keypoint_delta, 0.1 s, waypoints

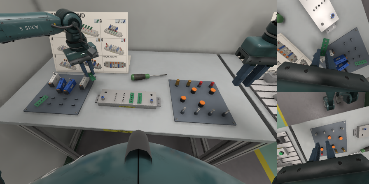R 306 237 255, 0 100 0, -100 0 7, 20. L -220 337 420, 0 100 1, -80 1 -60, 17. Base. Head 0 48. Camera 429, 0 74 67, 100 0 0

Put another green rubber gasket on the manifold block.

R500500500 L589502460500500512502500488 B500500500 E498499
